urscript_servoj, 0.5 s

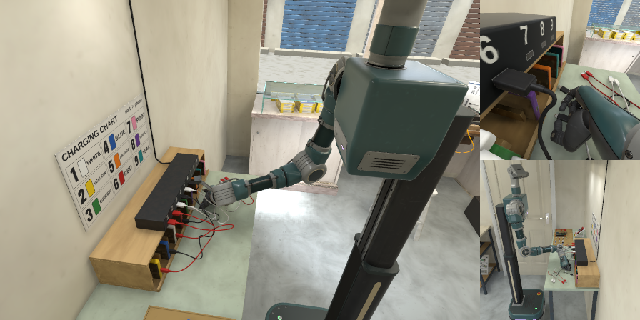R joints 6 11 -28 83 -35 -82 138, 508 -200 -3, 53 -4 -85, -8 -100 -1, 10, tips 18 30 107, 19 63 108, 6 45 63, -10 43 56, -22 42 51. Torso joints 905. Base. Camera 286 590 731, 8 -84 -54, -99 -12 3
servoj([0.1056, 0.1894, -0.4882, 1.4456, -0.6127, -1.4272, 2.4081])
rq_move(229)
set_thumb([0.018, 0.030, 0.107])
set_index([0.019, 0.063, 0.108])
set_middle([0.006, 0.045, 0.063])
set_ring([-0.010, 0.043, 0.056])
set_little([-0.022, 0.042, 0.051])
set_torso([0.905])
set_base([0.000, 0.000, 0.0000])

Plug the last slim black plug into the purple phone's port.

servoj([0.0851, 0.2065, -0.5037, 1.4775, -0.6069, -1.4425, 2.4208])
set_index([0.018, 0.064, 0.108])
set_middle([0.006, 0.044, 0.067])
set_ring([-0.010, 0.041, 0.060])
set_little([-0.022, 0.041, 0.054])
set_base([0.000, 0.000, 0.0007])
